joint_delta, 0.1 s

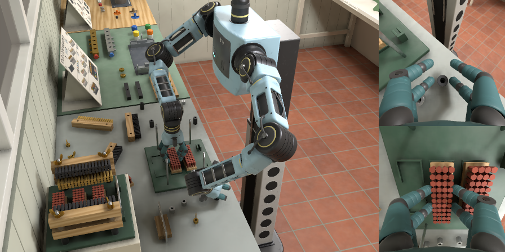R joints 60 3 -100 88 -120 79 92, 325 77 55, 0 0 -100, -100 0 0, 30, tips 19 -23 130, 19 23 131, -19 23 130, -19 -23 131. L joints 23 76 -70 102 -72 70 143, 205 283 43, -51 -49 -71, -70 71 0, 27, tips 19 21 131, 19 -22 131, -19 -21 131, -19 22 131. Torso joints 860. Base. Camera 564 1303 1115, -20 -78 -59, -97 25 -1

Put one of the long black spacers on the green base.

R501502501502502502499506t500496500i500504500m500504500r500496500 L500500500499500501499491t500496500i500504500m500504500r500496500
